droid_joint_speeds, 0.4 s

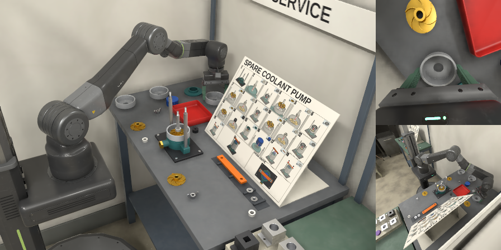R joints -24 75 30 0 76 -46, 764 236 27, 0 0 -100, -94 35 0, 89. Torso joints 466. Base. Camera -43 -1059 873, 38 74 -55, 89 -46 0

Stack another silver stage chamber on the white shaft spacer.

[0.01, -0.20, 0.20, 0.00, 0.00, -0.01, 0.28, 0.000, 0.000, 0.000, 0.000]
